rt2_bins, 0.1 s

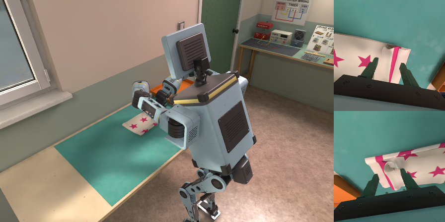R 485 -22 67, 34 -9 -94, 1 100 -9, 60. L 608 -24 62, 0 -9 -100, -2 -100 9, 60. Base. Camera -518 945 1091, 56 -59 -58, -74 -67 -2

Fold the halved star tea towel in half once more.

0 129 131 128 128 128 128 125 129 131 128 127 128 128 126 128 128 128
